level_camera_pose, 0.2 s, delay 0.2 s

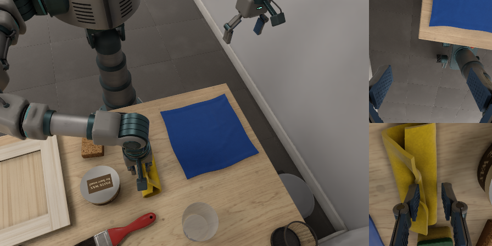R -77 711 279, 0 100 0, -96 0 -26, 30. L 205 473 599, 0 100 0, -89 0 -45, 96. Base. Camera 741, 7 85 53, 100 -8 0
R481678320500600500404500474030 L551618400500600500411500455096 B500500500

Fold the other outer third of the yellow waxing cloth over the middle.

R486671321500600500401500485064
